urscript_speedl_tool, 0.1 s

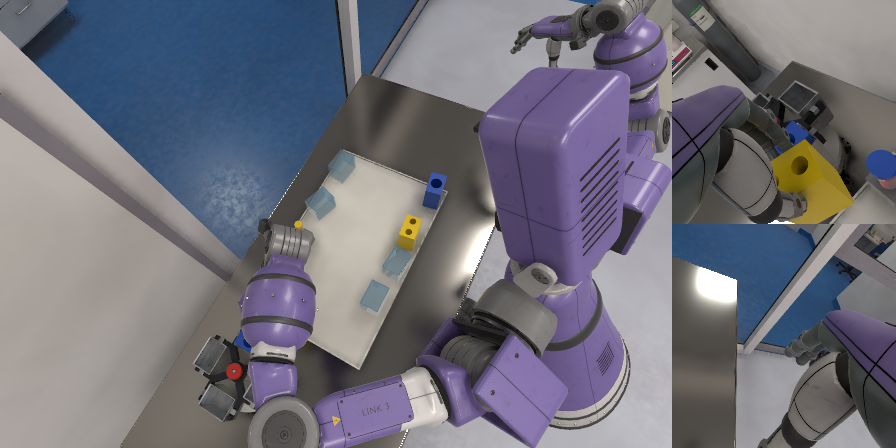R 410 747 748, 0 100 0, -56 0 83, 96, tips 15 -12 123, 21 106 124, 4 106 125, -12 107 122. L -237 811 176, 0 100 0, 73 0 68, 37, tips 15 -21 124, 24 -72 125, 6 -72 125, -10 -42 57. Base. Camera 1030, -10 91 41, 99 11 0

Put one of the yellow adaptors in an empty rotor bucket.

speedl(in_tool([0.000, 0.000, 0.000, 0.00, 0.00, 0.00]), a=5) # right
rq_move(0) # right
set_thumb([0.000, 0.000, 0.000]) # right
set_index([0.000, 0.000, 0.000]) # right
set_middle([0.000, 0.000, 0.000]) # right
set_ring([0.000, 0.000, 0.000]) # right
speedl(in_tool([-0.015, -0.085, -0.176, -0.01, -0.02, 0.58]), a=5) # left
rq_move(197) # left
set_thumb([0.000, 0.000, 0.000]) # left
set_index([0.000, 0.000, 0.000]) # left
set_middle([0.000, 0.000, 0.000]) # left
set_ring([0.000, -0.008, -0.016]) # left
set_base([0.000, 0.000, 0.00])
